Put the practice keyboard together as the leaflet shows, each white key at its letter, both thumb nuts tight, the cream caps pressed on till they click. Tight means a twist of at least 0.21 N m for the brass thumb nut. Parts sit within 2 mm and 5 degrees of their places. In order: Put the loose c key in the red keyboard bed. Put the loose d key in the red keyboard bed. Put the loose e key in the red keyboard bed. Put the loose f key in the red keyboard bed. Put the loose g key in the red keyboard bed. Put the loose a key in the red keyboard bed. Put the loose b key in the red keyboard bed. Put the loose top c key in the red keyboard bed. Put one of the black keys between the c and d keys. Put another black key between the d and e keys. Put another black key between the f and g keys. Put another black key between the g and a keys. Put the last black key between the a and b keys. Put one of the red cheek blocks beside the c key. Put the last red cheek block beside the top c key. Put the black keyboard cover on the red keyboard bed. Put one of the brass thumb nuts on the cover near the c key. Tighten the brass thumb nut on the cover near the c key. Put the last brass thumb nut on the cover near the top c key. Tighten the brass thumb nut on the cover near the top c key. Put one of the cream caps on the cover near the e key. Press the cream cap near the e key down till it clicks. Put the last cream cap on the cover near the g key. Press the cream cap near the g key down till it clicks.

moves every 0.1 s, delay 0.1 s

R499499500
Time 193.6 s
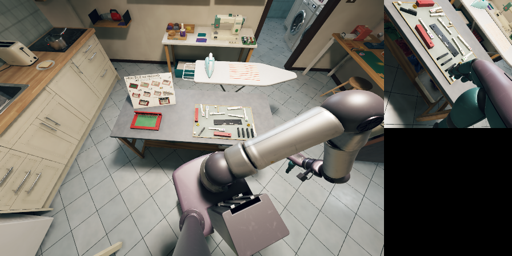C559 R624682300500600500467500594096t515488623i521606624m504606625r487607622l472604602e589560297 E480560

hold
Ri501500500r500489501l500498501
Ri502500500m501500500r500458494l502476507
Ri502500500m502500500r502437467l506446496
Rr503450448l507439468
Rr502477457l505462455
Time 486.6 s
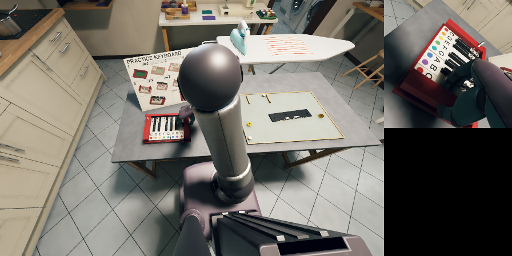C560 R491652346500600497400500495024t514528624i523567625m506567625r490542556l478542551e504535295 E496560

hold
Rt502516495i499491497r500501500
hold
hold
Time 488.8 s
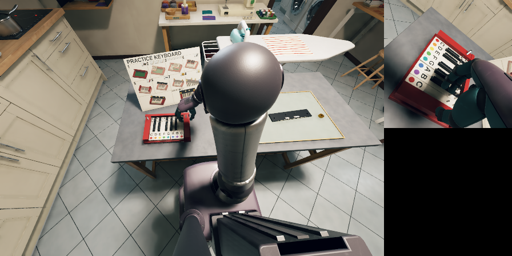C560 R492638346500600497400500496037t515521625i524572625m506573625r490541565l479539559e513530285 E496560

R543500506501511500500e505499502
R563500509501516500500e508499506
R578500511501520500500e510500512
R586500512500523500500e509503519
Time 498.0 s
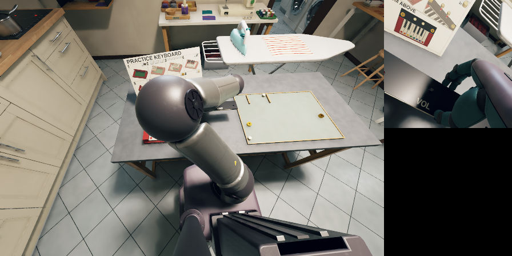C560 R524635368496600492495508600042t515518625i524575626m507575625r490543556l478542551e486541279 E496560

R442498499498501501500
R442499499
R442499499498501501500
R442499499499501501500e473525476
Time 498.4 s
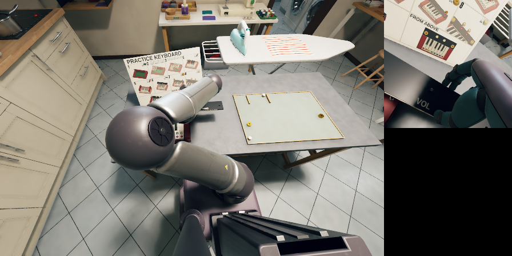C560 R504635368496599490496510599042t515518625i524575626m507575625r490543556l478542551e475548271 E496560

R442499499499501501500e473527478
R442499499499501501500
R442498499499501501500
R442499499499501501500t505530491i498487497m499488497
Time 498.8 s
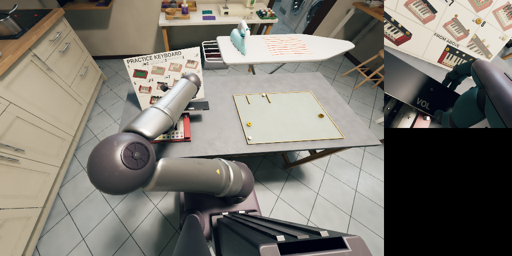C559 R485635368495599489497511599042t515518625i524575626m507575625r490543556l478542551e467556265 E496560

R443500498499501500500e481526486
R451505498499501500500e482526490
R461510499
R476510499499501501500
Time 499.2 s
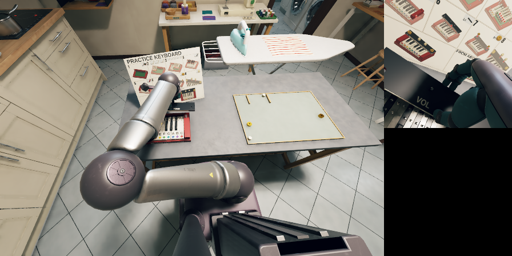C559 R468635368495599488498512599042t517518625i523576625m506575625r490543556l478542551e463562262 E496560

Rt502529492
hold
hold
hold
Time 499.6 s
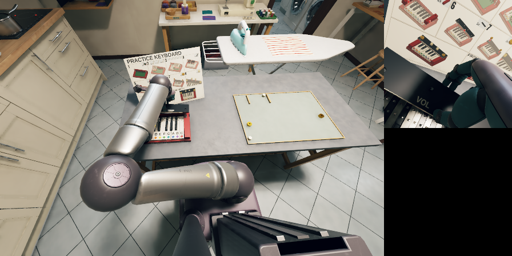C560 R462638368494599487499513599042t517518625i523575625m506575625r490543556l478542551e460566261 E496560

hold
hold
R503499500t501529491
hold
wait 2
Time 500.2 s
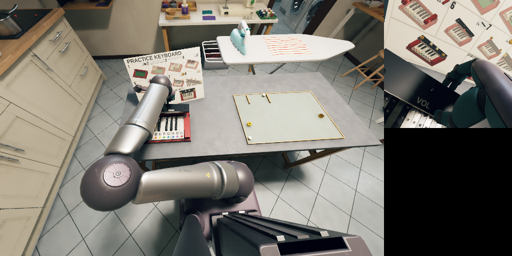C559 R462638368494599487499513599042t515518624i523575625m506576625r490543556l478542551e461565261 E496560

hold
R501501493501500499500
R501503486502499498500
R501505481
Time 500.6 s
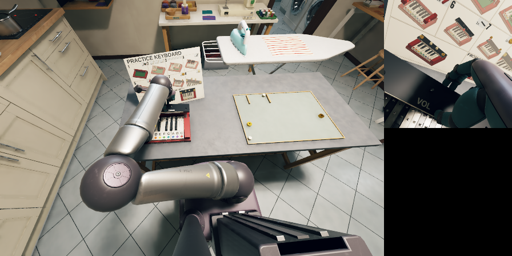C560 R462639366495599487499513599042t515518624i523575625m506576625r490543556l478542551e461566259 E496560

R502505480503499498500
R502507484502499498500
R501509490
R501507495
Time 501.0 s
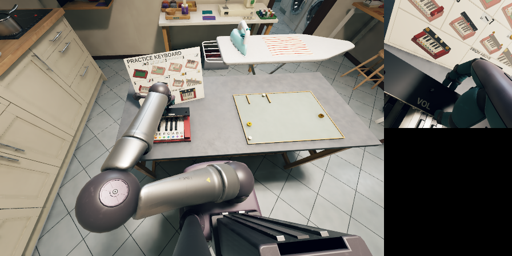C559 R463641362497599490498510599042t515518624i523575625m506576625r490543556l478542551e461566254 E496560

hold
hold
hold
R501501499
R500502500e497505500
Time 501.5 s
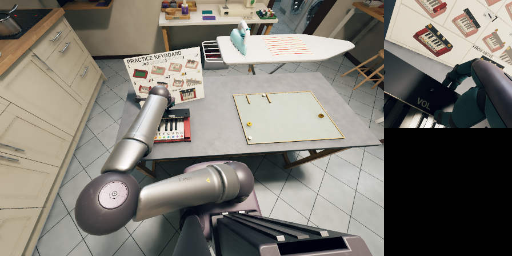C559 R463642361498599490498510599042t515518624i523575625m506576625r490543556l478542551e461567253 E496560

R500503500
R501503500
R501503499
R501503499
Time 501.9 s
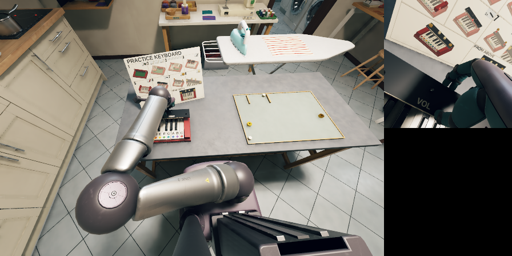C559 R462643361498599490498510599042t515518624i523575625m506576625r490543556l478542551e460568254 E496560

hold
hold
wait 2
R501501499
R501502499
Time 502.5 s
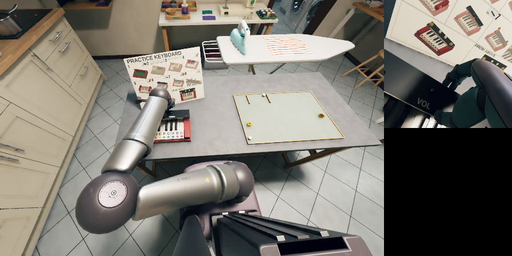C559 R462644361498599490498510599042t515518624i523575625m506576625r490543556l478542551e460568254 E496560

R501504499
R501505499
R501506500
R501506500
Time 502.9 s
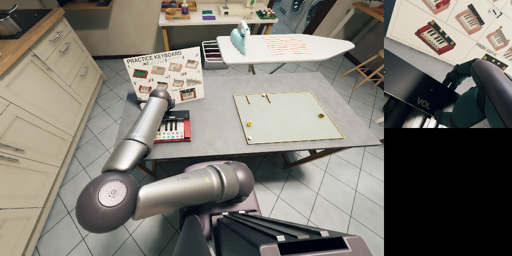C559 R462646361498599490498510599042t515518624i523575625m506576625r490543556l478542551e460568254 E496560

R501506500
R501506499
hold
hold
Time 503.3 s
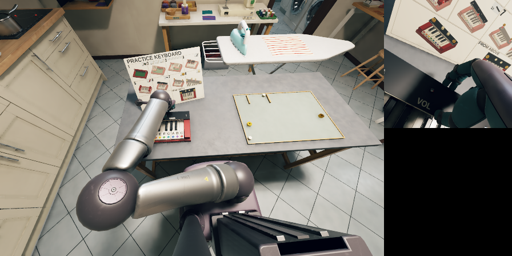C559 R462648361498599490498510599042t515518624i523575625m506576625r490543556l478542551e460569255 E496560

hold
hold
R501499496t501515497i500493499m500494498
R501499493t500499500i500499500m500499500
Rt500498500i500502500m500502500
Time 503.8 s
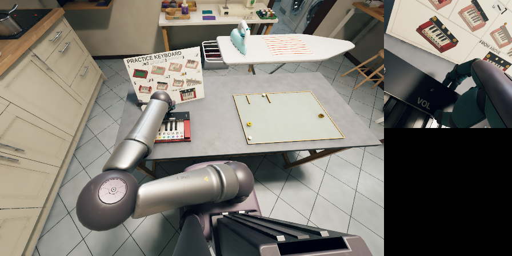C560 R462648360497599490498510599043t515519624i524577626m507577625r490543556l478542551e460568254 E496560

R501498494500500500500t500494500i499503500m500503500
R501494496t500487500i500508500m500508500r500499502l500499501
R501488497t500490500i500509500m500509500r500497503l501497503
R501480499t500495500m499508499r500498506l501498505e502498494
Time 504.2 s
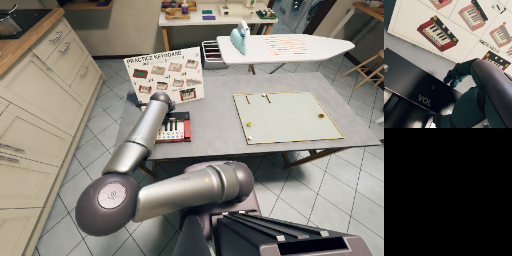C559 R462648359498599490498510599059t515510624i523584626m507585625r490542557l478541551e460568253 E496560

R501475500i500500499m499500500r500499504e503497494
R501472500i500497500m500496500l500500502e503496494
R501472500r500501504l500500502e504495495
R502480500
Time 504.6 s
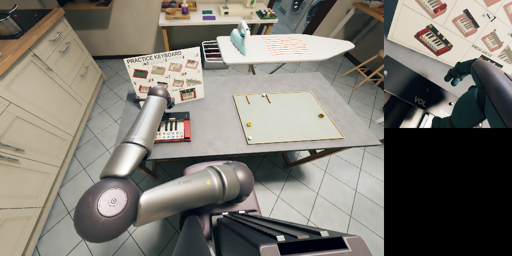C559 R462640359498599490498510599064t515508624i524586625m506586625r490541562l478539556e461567251 E496560

R502489500r500500502
Rr500499502l500500502
hold
hold
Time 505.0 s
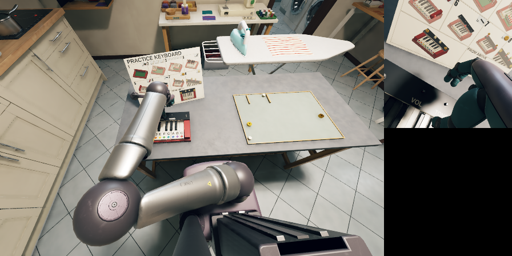C559 R463636359498599490498510599063t515508624i524586626m506585625r490540566l478539559e462566250 E496560

R513500499501497501500t500506500i500495500m500494500l501500501
R528500498501494501500t500512500i500489500m500489500
R550500497501489501500t500504500i500499500m500498500e527462512
R566501497502486501500t501512499i500495499m500495499r500500498l500500499e539450521
R577501496502484501500t500503500i500496500m500497500r499500500l500500501e551442529
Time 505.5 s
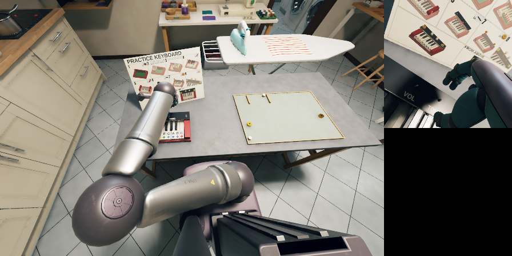C559 R470636359497600491492509599047t515516624i524578626m506578625r490540566l479539559e466560252 E496560

R582502496502482501500i500495500e562440535
R583502495502482501500t500504500i500497500m500497500l501500500e569445539
R583503495502481501500t501515497i499493499m500493498r500500497l500500497e573453540
R580503495503482501500t500499500i500499500m500499500r501500500l500500499e571463539
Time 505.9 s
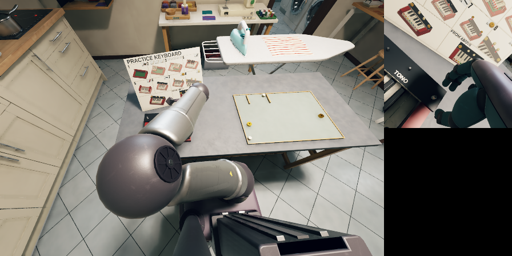C559 R495637358497600492473507596039t515520624i524575625m506575625r490540566l479539560e485541262 E496560

R578503496503482500500m500502501l500500501e559475539
R572503496503483500500i501503500r500500502e543486539
R568503497502485500500e529495541
R564503497502486500500i500501500e518502546
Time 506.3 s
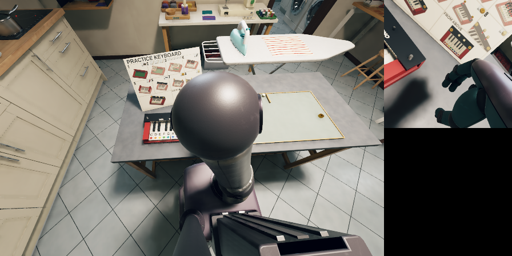C559 R523638356498600495453504588039t515520624i524574625m506574626r490540566l479539560e508530279 E496560

R565504497502486500500e513508554
R566506497502486500500e513513561
R570508497502485500500e519518569
R575509496501484500500e529524574
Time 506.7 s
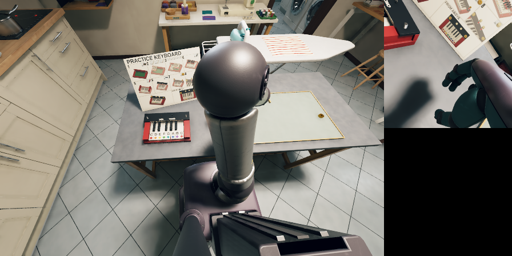C560 R544640355499600497439502579040t515519624i524574625m506574626r490540566l479539560e513533297 E496560

R580510496501483500500e541528574
R583512495502482500500e551532569
R575512495502484501500e553532556
R562510495502487501500e547528541
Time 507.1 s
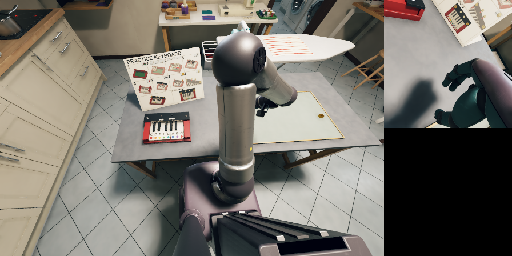C560 R570643353500600498424501565040t515519624i524574625m506574626r490540566l479539560e527543320 E496560

R541506496501492500500
R522503497
hold
R502500499500499500500
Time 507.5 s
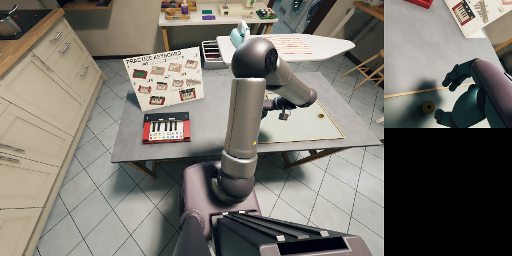C560 R583645352499600499419500558040t515519624i524574625m506574626r490540566l479539560e535548325 E496560

hold
hold
hold
hold
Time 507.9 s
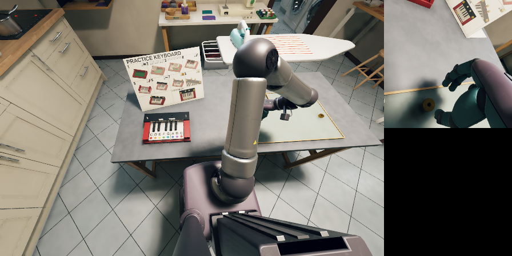C560 R583645352499600499418500557040t515519624i524574625m506574626r490540566l479539560e536548326 E496560

hold
R499500499
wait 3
R500501499
R500510497501500499500
R501521495501501499500
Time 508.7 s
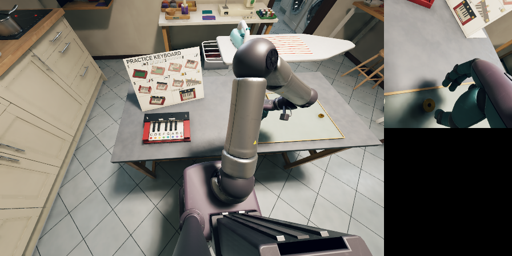C560 R583646352499600499418500557040t515519624i524574625m506574626r490540566l479539560e536548326 E496560

R501527495
R501528496
R501526498e506514514
R500524498t500506500i500494500m500493500e505514514
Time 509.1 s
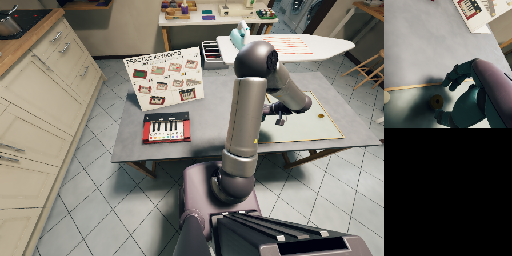C560 R583654351500600500419500558040t515519624i524574625m506574626r490540566l479539560e538551328 E496560

R500517499t500512500i500488500m500488500
Rt500503500i500497500m500497499
R500503499t501510498i499496499m500496498r500500499l500500499
R500501499t502519494i499492497m499492496r500500497l500500497
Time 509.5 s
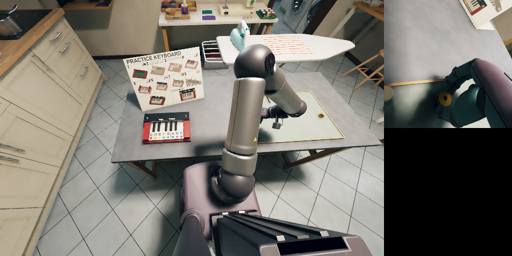C560 R583660351500600500419500558025t515527624i523567625m506567625r490540566l479539560e540554332 E496560

Rt503532488i498484495m499484494l501500497
Rt503530487i498484495m499483493r500500497
Rr500500497l501501497
R500498499m500484494
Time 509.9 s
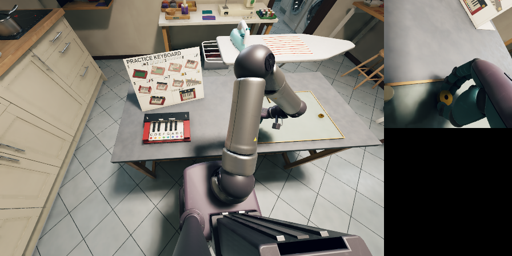C560 R583660351500600500419500558018t516532623i523565624m505565624r490540562l479539556e540555332 E496560

R500487499t501522492i499489497m500488496r500500497
R500476500t500516495i499491498m500490497r500500497l500500498
R500466500t500515495i499492498l500500498
R500464500t500513496i499493498m500490496r500501497l500500498e489483483
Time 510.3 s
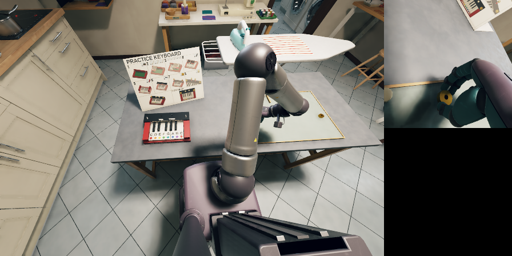C560 R583654351500600500419500558019t516531624i523564625m506565625r490540559l479540553e538551329 E496560

R500473499t500513496i499494498m500492497l500501498
R500485499t500512496i499495498
Rr500501499l500501499
hold
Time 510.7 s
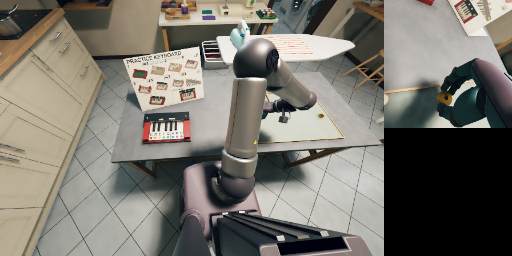C560 R583647351500600500419500558020t515530624i523564624m506565625r490541557l478541551e536548326 E496560

Rt500514496i500494499r499502499
Rt501516495m500491496
R494498499500496500500t501517495i499492498m500490496
R482496499500491500500
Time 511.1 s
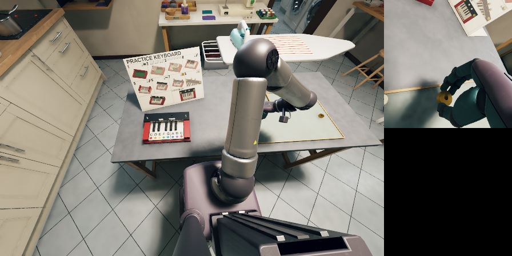C560 R583647351500600500419500558019t515530623i524564625m506565625r490542556l478541551e536548326 E496560

R464492500500482500500i499493498e479490489
R445488500500472500500t501516495e469486482
R430486501500464500500e463483476
R422485501500459500500t501515496i499494499m500491497e462482471
